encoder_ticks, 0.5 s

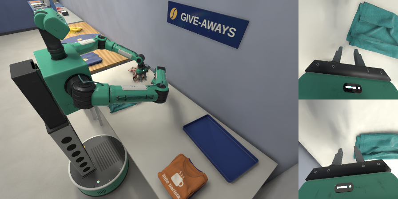R joints 75 20 -93 71 -93 69 -42, 684 -54 85, 0 20 -98, -100 -3 -1, 38. L joints 82 28 -103 80 94 -63 -38, 657 112 90, -1 -21 -98, -100 -4 2, 38. Torso joints 708. Base. Camera 3 -874 950, 43 59 -69, 80 -59 0
2906,2279,993,2854,989,2831,1570,38,2977,2372,879,2959,3112,1330,1621,38,708,0,0,2048

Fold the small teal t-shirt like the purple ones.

2898,2260,998,2838,986,2817,1619,38,2959,2312,892,2852,3139,1333,1510,38,708,0,0,2048
